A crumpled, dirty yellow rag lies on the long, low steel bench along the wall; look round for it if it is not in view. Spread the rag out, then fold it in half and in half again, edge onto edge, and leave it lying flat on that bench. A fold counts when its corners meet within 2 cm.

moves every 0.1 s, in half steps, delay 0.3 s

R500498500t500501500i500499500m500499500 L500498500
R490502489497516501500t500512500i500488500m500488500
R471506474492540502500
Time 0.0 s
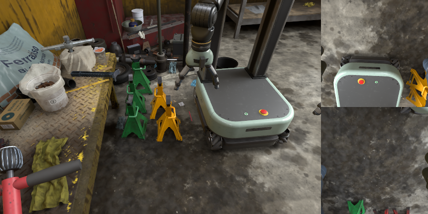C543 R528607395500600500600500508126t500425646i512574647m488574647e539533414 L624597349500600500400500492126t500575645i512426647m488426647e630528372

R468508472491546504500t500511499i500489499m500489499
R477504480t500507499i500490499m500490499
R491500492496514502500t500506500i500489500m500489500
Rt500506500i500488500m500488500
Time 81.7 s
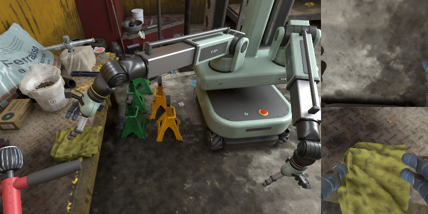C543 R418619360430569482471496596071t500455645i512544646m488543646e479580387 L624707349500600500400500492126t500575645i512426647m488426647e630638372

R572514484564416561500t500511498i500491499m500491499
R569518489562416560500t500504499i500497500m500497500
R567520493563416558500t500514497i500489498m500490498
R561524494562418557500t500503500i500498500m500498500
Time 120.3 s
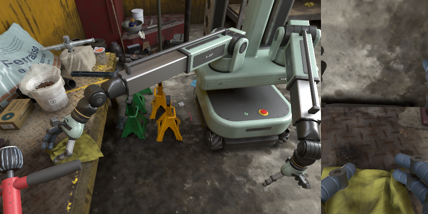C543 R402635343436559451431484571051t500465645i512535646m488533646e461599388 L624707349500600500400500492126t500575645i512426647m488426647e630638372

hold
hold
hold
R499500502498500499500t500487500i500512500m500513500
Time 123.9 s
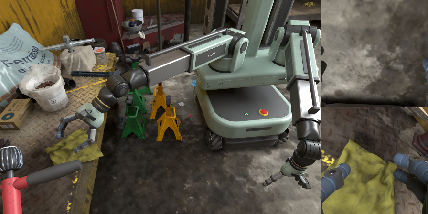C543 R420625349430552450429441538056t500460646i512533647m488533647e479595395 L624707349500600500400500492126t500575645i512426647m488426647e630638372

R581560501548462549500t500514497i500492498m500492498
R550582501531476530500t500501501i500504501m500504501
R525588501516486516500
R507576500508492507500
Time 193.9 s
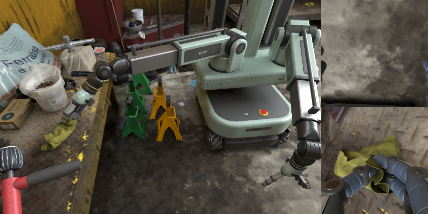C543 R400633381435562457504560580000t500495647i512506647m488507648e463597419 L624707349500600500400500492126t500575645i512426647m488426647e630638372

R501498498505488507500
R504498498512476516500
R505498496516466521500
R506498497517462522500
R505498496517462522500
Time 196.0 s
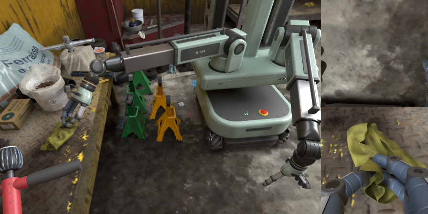C543 R403634377454557432419506559000t500495647i512506647m488507648e455599428 L624707349500600500400500492126t500575645i512426647m488426647e630638372

Rt500500498i500500499m500503500
Rt500498499
hold
Rt500502498i500498499m500503500
Rt500503497i500498498
Rm500503499
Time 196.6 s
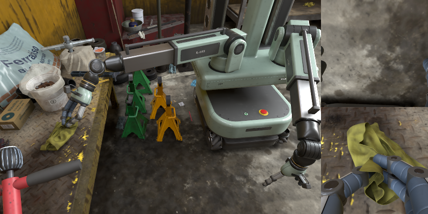C543 R403634377455557432419505558000t500494646i512507647m488509648e454599428 L624707349500600500400500492126t500575645i512426647m488426647e630638372

Rt500504497m500503500
Ri500496498m500503500
Rm500503500
Rm500503500
Ri500496498m500503499
Rm500503499
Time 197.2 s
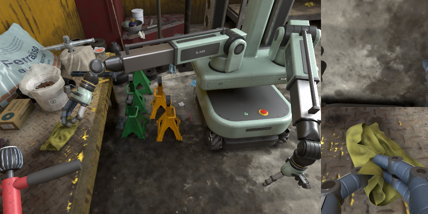C543 R403634377455557432419505558000t500495644i512507645m488514648e454599428 L624707349500600500400500492126t500575645i512426647m488426647e630638372

Rm500503499
Rm500503499
R500498500i500495498m500504500
R499500502m500504500
R498500503m500505500
R498500503m500505500
R496500502m500505500
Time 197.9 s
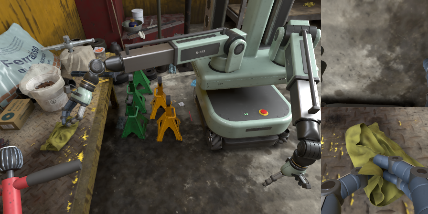C543 R403634377455557432419505558001t500495644i512507645m488519646e454599428 L624707349500600500400500492126t500575645i512426647m488426647e630638372

R496500502m500506500
R496500502m500506500
R498500503m500506500
Rm500506500
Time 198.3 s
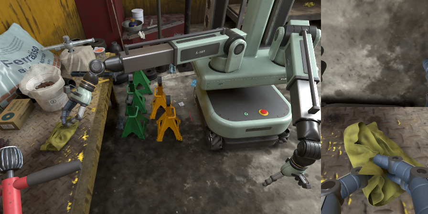C543 R403635378455557432419505558004t500495644i512507645m488525646e454600428 L624707349500600500400500492126t500575645i512426647m488426647e630638372

Rm500506500
R500498500m500506500
Rm500505500
hold
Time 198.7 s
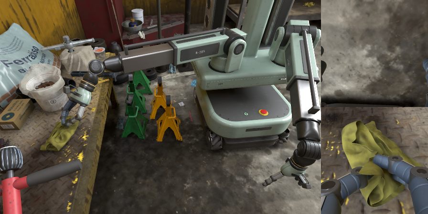C543 R402635378455557432419505558007t500495644i512507645m488532646e453600428 L624707349500600500400500492126t500575645i512426647m488426647e630638372

hold
R498500499
R498502499
R496504500
R496504500
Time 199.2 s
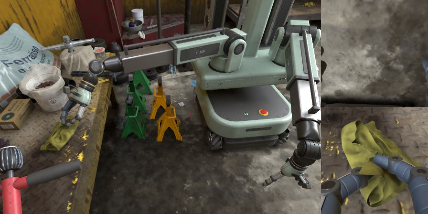C543 R402635378455557432419505558010t500495644i512507645m488537646e453600428 L624707349500600500400500492126t500575645i512426647m488426647e630638372

R496504500
R498504499
hold
hold
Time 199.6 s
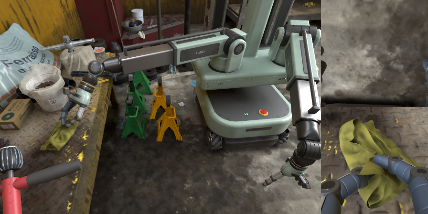C543 R401636378455557432419505558010t500495644i512507645m488537646e452601428 L624707349500600500400500492126t500575645i512426647m488426647e630638372

hold
R502498501m500495500
Rm500497501
hold
Rm500497501
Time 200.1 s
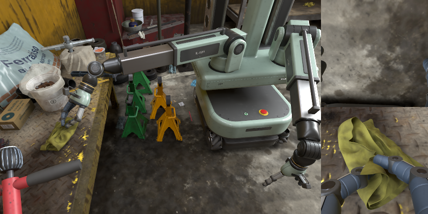C543 R401637378455557432419505558010t500495644i512507645m488537646e452602428 L624707349500600500400500492126t500575645i512426647m488426647e630638372

Rm500497501
hold
Rm500497501
Rm500496501
hold
Rm500495500
Rm500495500
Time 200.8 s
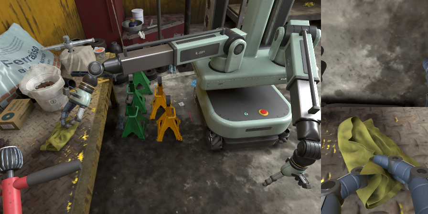C543 R401637378455557432419505558007t500495644i512507645m488531648e452602428 L624707349500600500400500492126t500575645i512426647m488426647e630638372

Rm500495499
Rm500495499
Rm500495499
Rm500496500
Rm500496500
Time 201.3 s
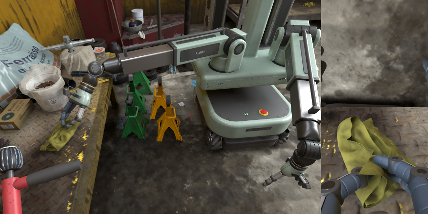C543 R401637378455557432419505558004t500495644i512507645m488525648e452602428 L624707349500600500400500492126t500575645i512426647m488426647e630638372

Rm500496500
Rm500495500
Rm500495499
Rm500495499
Rm500495499
Rm500496499
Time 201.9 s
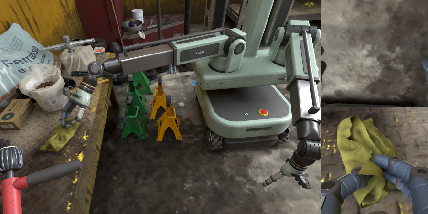C543 R401637378455557432419505558000t500495644i512507645m488518648e452602428 L624707349500600500400500492126t500575645i512426647m488426647e630638372

hold
hold
R497498501
R495498501m500499500
R495498501
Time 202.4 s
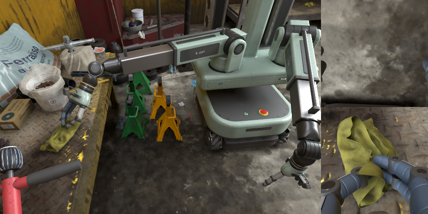C543 R401637378455557432419505558000t500495644i512507645m488512647e452602428 L624707349500600500400500492126t500575645i512426647m488426647e630638372

R495498501
hold
hold
hold
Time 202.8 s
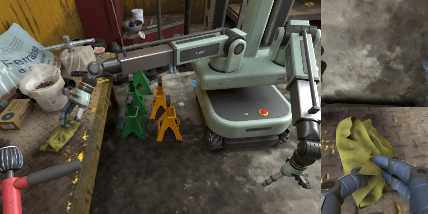C543 R400637378455557432419505558000t500495644i512507645m488512647e451602428 L624707349500600500400500492126t500575645i512426647m488426647e630638372

R500494500
R500492500
R501490498
R502490497
hold
